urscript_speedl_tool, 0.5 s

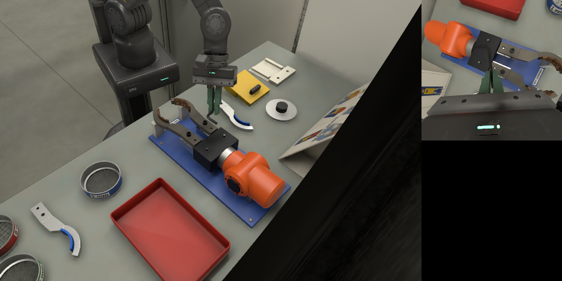R 20 584 612, -1 90 -43, -95 13 28, 5. Base. Camera 723, 1 76 65, 100 -2 0

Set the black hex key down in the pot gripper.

speedl(in_tool([-0.019, -0.044, 0.034, 0.30, -0.26, 0.55]), a=5)
rq_move(244)
set_base([0.000, 0.000, 0.000])
